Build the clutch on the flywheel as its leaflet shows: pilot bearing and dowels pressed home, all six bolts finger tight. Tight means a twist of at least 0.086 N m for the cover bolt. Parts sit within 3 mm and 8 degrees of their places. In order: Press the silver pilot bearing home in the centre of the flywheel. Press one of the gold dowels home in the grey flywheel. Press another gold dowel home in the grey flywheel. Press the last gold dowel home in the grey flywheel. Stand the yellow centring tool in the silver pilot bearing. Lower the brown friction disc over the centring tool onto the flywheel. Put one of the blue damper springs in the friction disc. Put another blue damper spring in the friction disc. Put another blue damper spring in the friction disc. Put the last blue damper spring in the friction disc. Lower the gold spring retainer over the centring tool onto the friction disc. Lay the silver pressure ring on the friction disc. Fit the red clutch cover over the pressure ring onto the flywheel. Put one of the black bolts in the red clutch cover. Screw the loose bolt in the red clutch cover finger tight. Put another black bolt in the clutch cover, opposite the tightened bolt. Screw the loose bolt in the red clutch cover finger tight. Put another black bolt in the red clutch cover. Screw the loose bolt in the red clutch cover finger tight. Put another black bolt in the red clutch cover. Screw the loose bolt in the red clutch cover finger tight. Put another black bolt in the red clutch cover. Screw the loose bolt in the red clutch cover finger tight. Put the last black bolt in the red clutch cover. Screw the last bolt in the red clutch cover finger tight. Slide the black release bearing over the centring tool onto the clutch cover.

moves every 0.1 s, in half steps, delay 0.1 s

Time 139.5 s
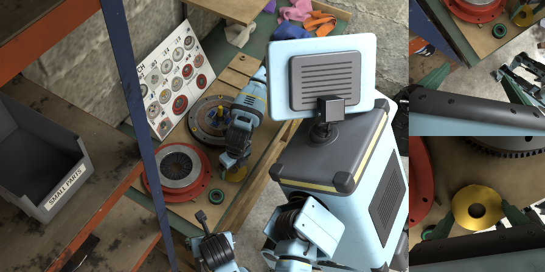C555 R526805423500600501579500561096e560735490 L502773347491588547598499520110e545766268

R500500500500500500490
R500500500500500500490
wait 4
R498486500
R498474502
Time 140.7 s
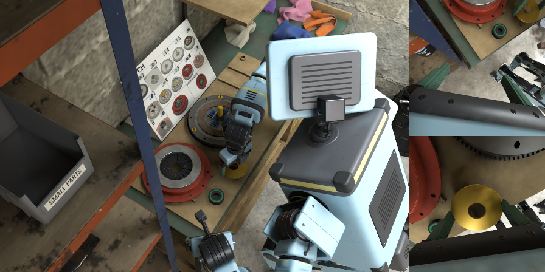C555 R525797423500600501579500561096e562731490 L502773347491588547598499520110e545766268

R494444520
R492446530
R488446550
R485448564
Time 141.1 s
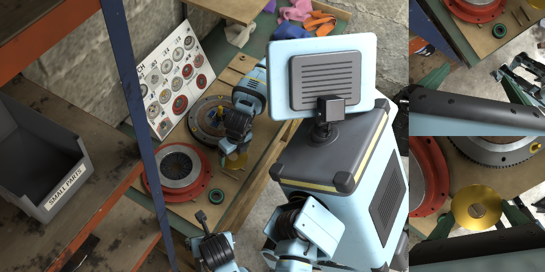C555 R524786427500600501579500561096e565726493 L502773347491588547598499520110e545766268

R483454575
R484460577e533488540
R482474581e531494540
R482488588e529504541
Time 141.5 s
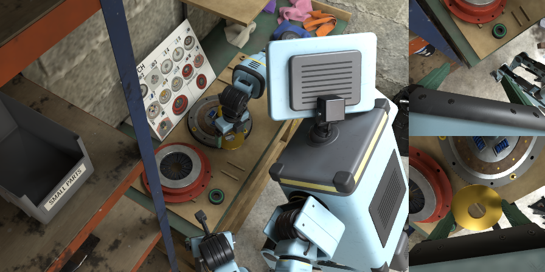C555 R521776442500600500579500561096e571723501 L502773347491588547598499520110e545766268

R482500588e529512539
R484500587e528514537
R483498585500500500500e525510532
R482496581
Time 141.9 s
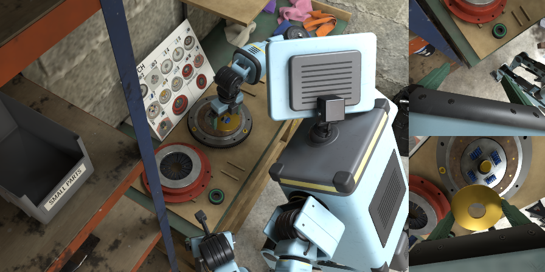C555 R518775461500600500579500561096e578725509 L502773347491588547598499520110e545766268

R484500569
R486502552
R493508534
R498512519
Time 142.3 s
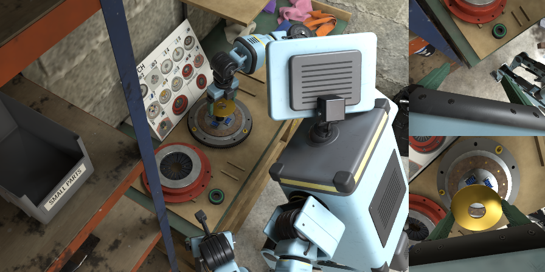C555 R514775476500600500579500561096e581728514 L502773347491588547598499520110e545766268

R500508508
hold
hold
R500504500
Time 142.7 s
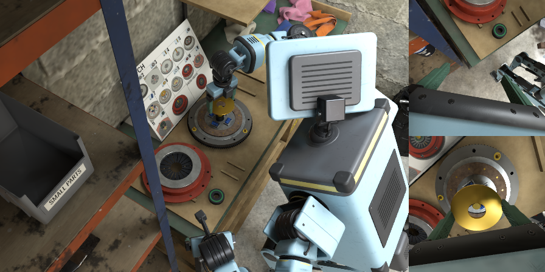C555 R514776479500600500579500561096e582729515 L502773347491588547598499520110e545766268

R500512500
R498522500
R498528500
R498536500
